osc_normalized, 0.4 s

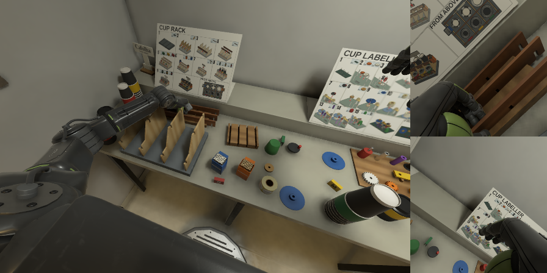R 476 -241 433, 0 0 -100, 100 0 0, 96, tips 15 -12 123, 21 106 124, 4 106 125, -13 107 122, -28 104 102. L 597 331 42, 2 6 -100, -100 7 -2, 12, tips 15 -33 124, 21 -60 125, 4 -60 125, -12 -61 122, -27 -63 109. Base. Head 20 52. Camera 94 26 608, 58 21 -79, 34 -94 0

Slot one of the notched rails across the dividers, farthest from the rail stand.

[0.000, 0.000, 0.000, 0.000, 0.000, 0.000, -1.00, 0.000, 0.000, 0.000, 0.000, 0.000, 0.000, 0.000, 0.000, 0.000, 0.000, 0.000, 0.000, 0.000, 0.000, 0.000, -0.001, 0.002, -0.020, 0.000, 0.000, 0.000, 0.74, 0.000, 0.000, 0.000, 0.000, 0.000, 0.000, 0.000, 0.000, 0.000, 0.000, 0.000, 0.000, 0.000, 0.000, 0.000, 0.000, 0.000, 0.000, 0.000, 0.000]
